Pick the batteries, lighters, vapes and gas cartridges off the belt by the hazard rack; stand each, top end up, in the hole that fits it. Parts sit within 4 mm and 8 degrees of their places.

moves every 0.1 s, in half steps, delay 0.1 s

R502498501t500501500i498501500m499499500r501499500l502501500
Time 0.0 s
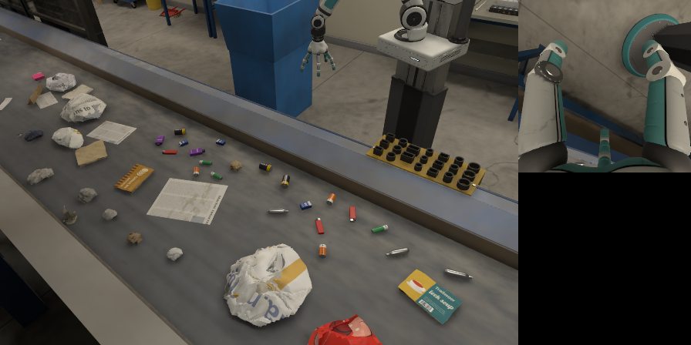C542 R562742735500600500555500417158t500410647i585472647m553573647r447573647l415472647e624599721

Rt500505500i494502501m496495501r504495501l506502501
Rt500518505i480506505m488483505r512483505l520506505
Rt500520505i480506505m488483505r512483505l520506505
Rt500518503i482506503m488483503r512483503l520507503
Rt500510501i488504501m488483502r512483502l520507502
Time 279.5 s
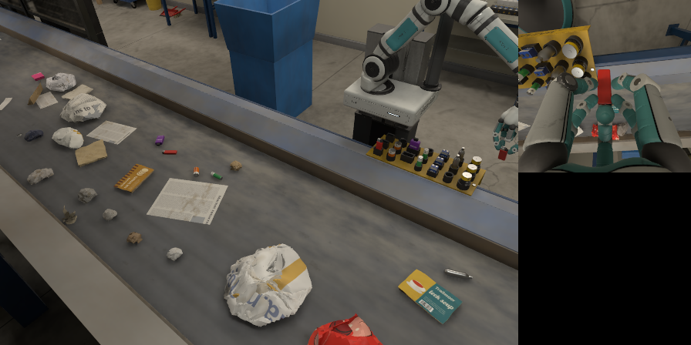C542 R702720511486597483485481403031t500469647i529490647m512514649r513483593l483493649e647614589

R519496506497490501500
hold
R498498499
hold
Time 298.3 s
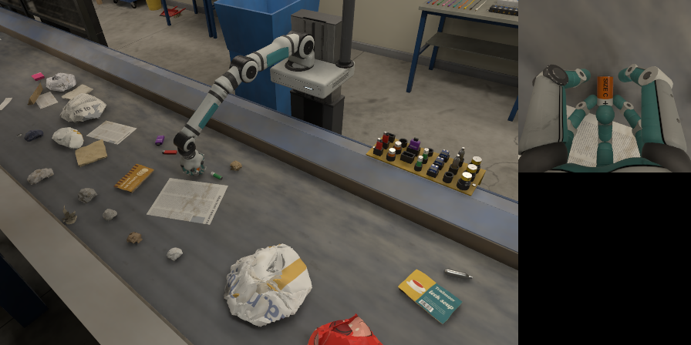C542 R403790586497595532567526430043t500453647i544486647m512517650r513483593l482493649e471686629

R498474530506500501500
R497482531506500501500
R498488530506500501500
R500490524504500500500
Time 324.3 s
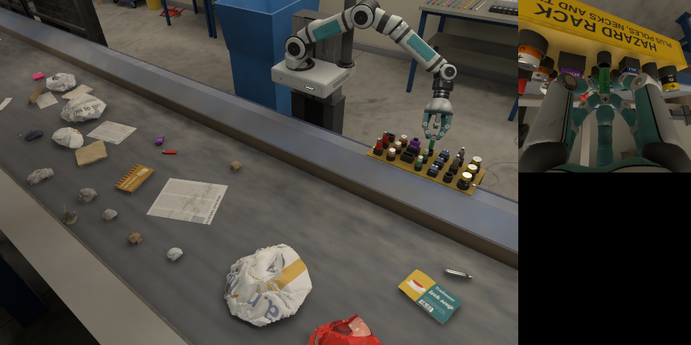C542 R661740561478574437535445424028t500470647i530490646m510511648r513483593l487493648e599645649

R498504499
R497506501
R497512501
R497520501
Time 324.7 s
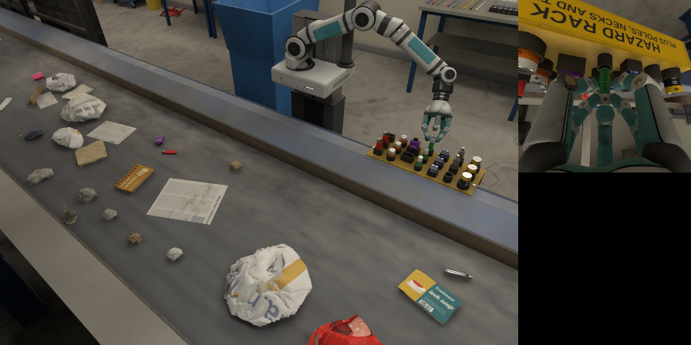C542 R661743560476572435535444425028t500470647i530490646m510511648r513483593l487493648e600647649

R497526501
R497520501
R497512501
hold
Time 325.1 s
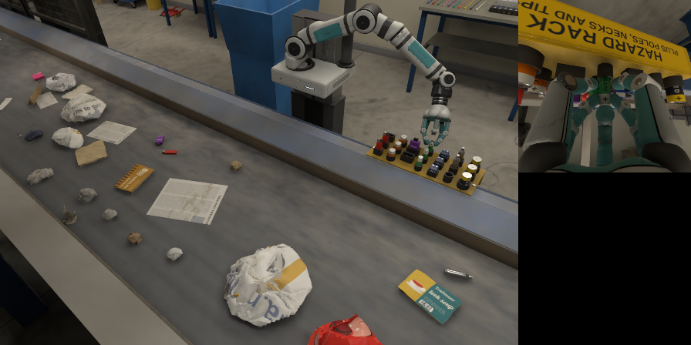C542 R661748560476572435535444425028t500470647i530490646m510511648r513483593l487493648e602649648

hold
hold
Rt500498500i501500500m504505500l494498500
hold
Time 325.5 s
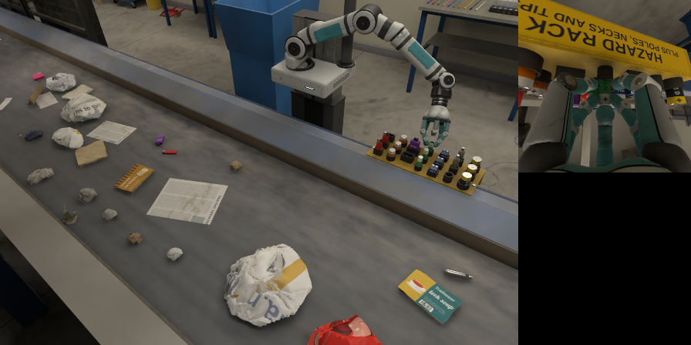C542 R661749560476572435535444425028t500470647i530490646m510511648r513483593l487493648e602650648

Rm504505500l494498500
Rm502504500l494498500
Rm500502499l496500500
Rl498501500
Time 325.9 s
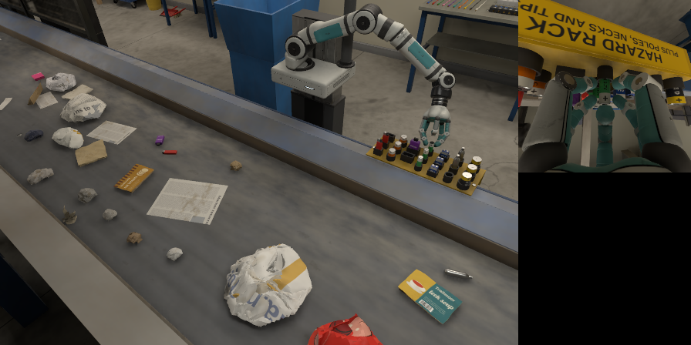C542 R661749560476572435535444425034t500468647i530490646m514516648r513483593l480491647e602650648

Rm499501499
hold
Rl500501499
Rm500501500
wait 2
R497474501
R496448500
R493432501
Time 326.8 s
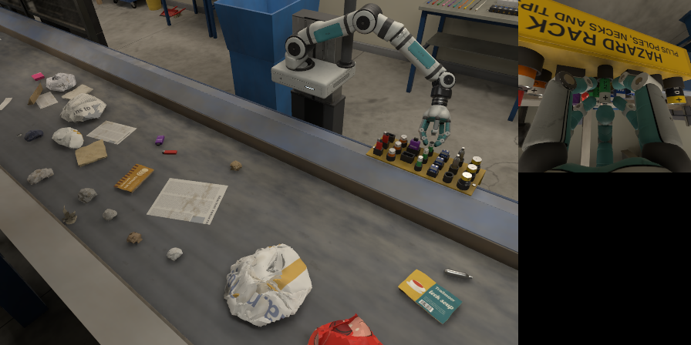C542 R661747560476572435535444425034t500468647i530490646m513518647r513483593l479493646e601649648

R487434501503500499500
R477448498505500498500
R458464496508500497500
R419476494516500494500
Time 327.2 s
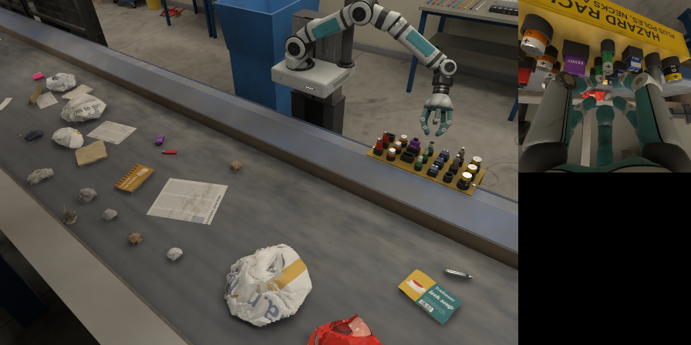C542 R659734560477574437535445424034t500468647i530490646m513518647r513483593l479493646e597640650

R385482496524500491500
R368490495531500490500
R366498496534500489500
R366502496534502489500
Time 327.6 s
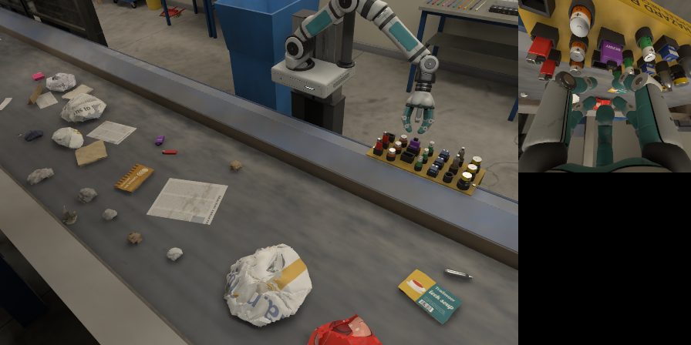C542 R637731560482584449532456416034t500468647i530490646m513518647r513483593l479493646e582626650

R367504499534502489500
R366506501534500489500
R365510502534500489500
R366512505534500489500
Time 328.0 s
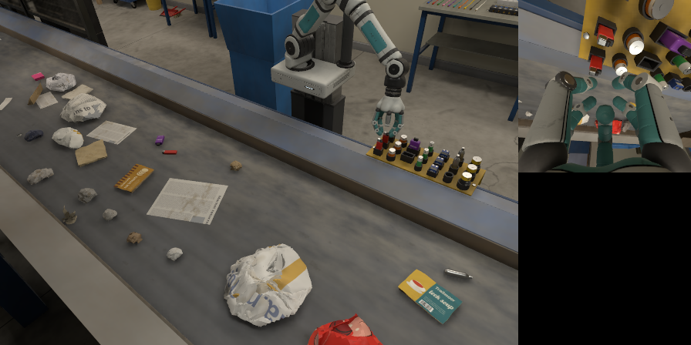C542 R612732560489594469529473408034t500468647i530490646m513518647r513483593l479493646e565617648

R370514507531500490500
R369516508526500492500
R371518509520500494500
R371520514515502496500
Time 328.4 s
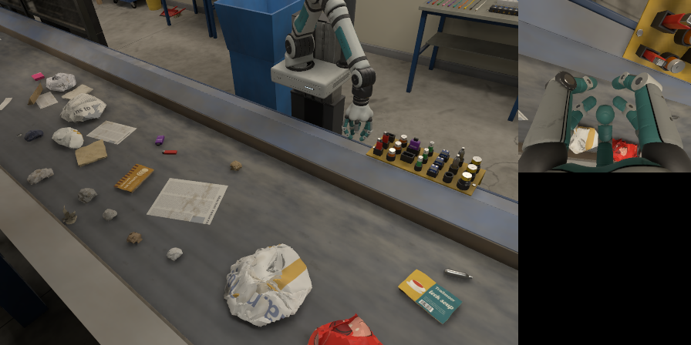C542 R580736561498600493528494404034t500468647i530490646m513518647r513483593l479493646e552615645

R371520514
R371520518503506499500
R372520521502512501500
R372522521501518503500
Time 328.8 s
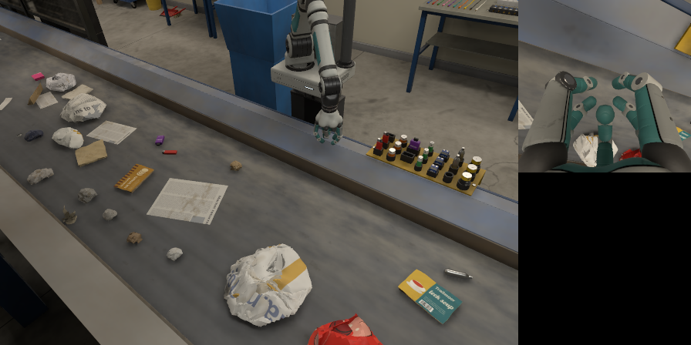C542 R552741564501600501525500403034t500468647i530490646m513518647r513483593l479493646e541614644

R373522519501522503500
R371522523502524501500
R372522525500528500500
R373522528499528502500
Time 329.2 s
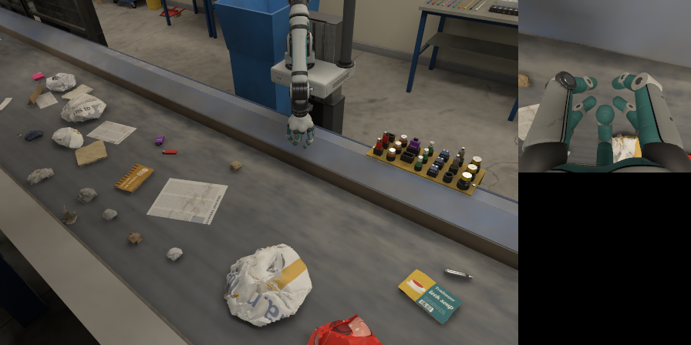C542 R527745568501600502512501401034t500468647i530490646m513518647r513483593l479493646e530614643

R375520529501528503500
R375520529502530501500
R375522529502530501500
R374522531499528502500
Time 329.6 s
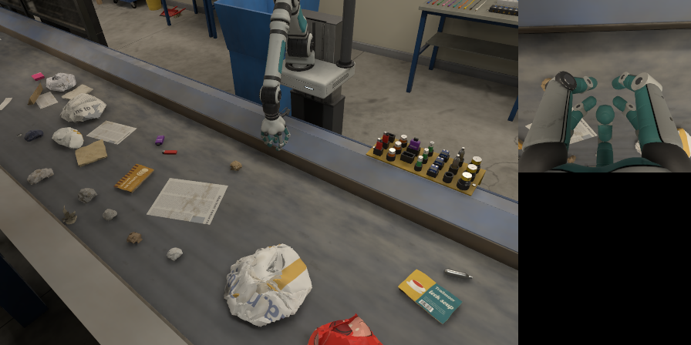C542 R496751574502600502488502401034t500468647i530490646m513518647r513483593l479493646e518617642

R373522532499528502500
R374522535500530500500
R376522536502530501500
R377522539502530501500
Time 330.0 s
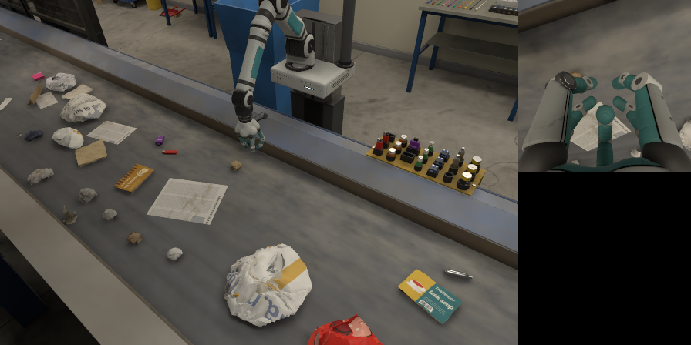C542 R472756580503600502470502405034t500468647i530490646m513518647r513483593l479493646e505622642

R377522539499530502500
R376522540499528502500
R377522543500528500500
R379524544500530500500
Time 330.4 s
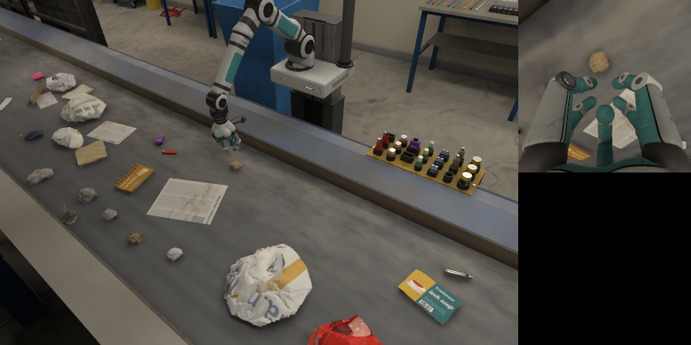C542 R442761589504600501447503415034t500468647i530490646m513518647r513483593l479493646e490629643

R379524544500530500500
R379524544501530503500
R380524547501530503500
R381524549500530500500
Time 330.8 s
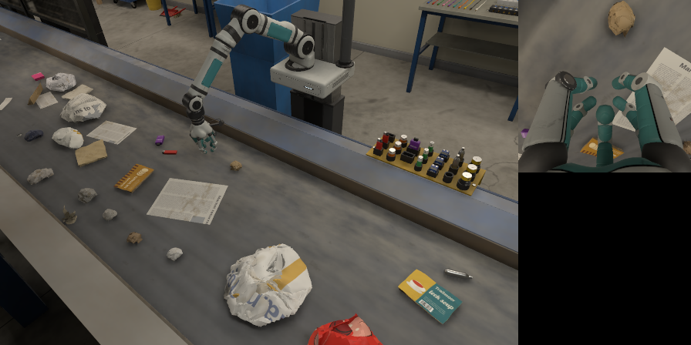C542 R415767598505600501429504429034t500468647i530490646m513518647r513483593l479493646e476641646

R384524548500528500500
R399522544499524502500
R417518537499518502500
R439512527499512502500
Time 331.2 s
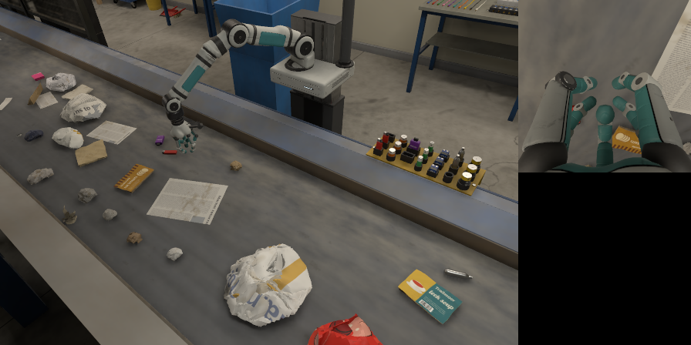C542 R390773608506600500416505446034t500468647i530490646m513518647r513483593l479493646e463656650

R460508519499508502500
R482502510
R497498503
hold
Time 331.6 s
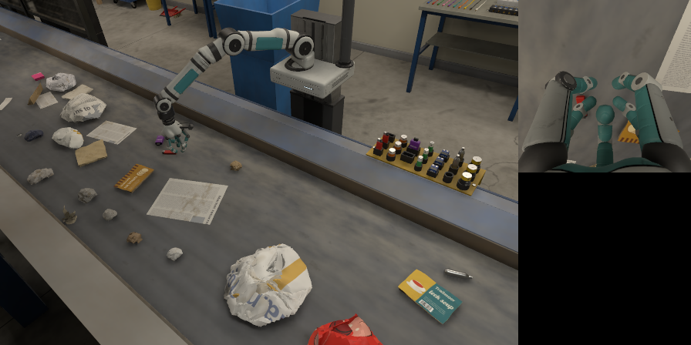C542 R380775613505600499413504451034t500468647i530490646m513518647r513483593l479493646e458664653

hold
hold
hold
R506498501
hold
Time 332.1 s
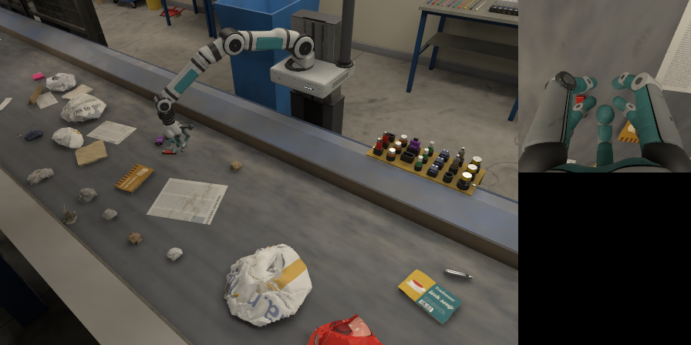C542 R380775612505600499413504451034t500468647i530490646m513518647r513483593l479493646e458664653

hold
R502498501
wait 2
B500495500
B500483501
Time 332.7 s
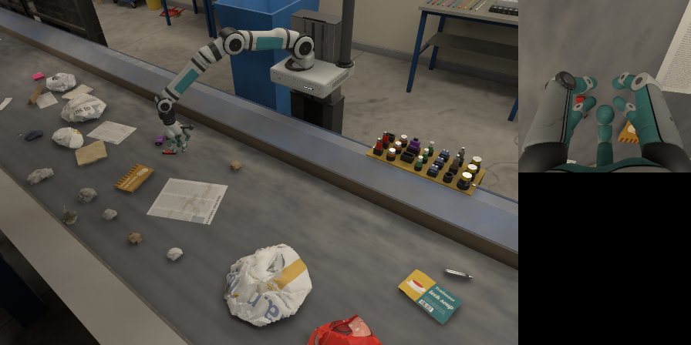C542 R381775612505600499413504451034t500468647i530490646m513518647r513483593l479493646e459664653

B501468502
B501455503
B502447503
B502447503
